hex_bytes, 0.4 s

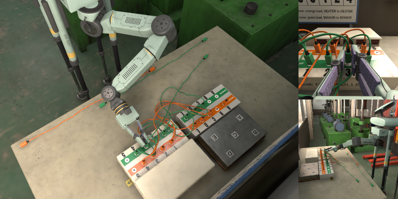R -12 914 353, 59 20 -79, -80 0 -60, 13. Base. Camera 1009, 1 86 52, 100 -1 0

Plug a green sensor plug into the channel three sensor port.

79D8028198017D5807FF7800800800
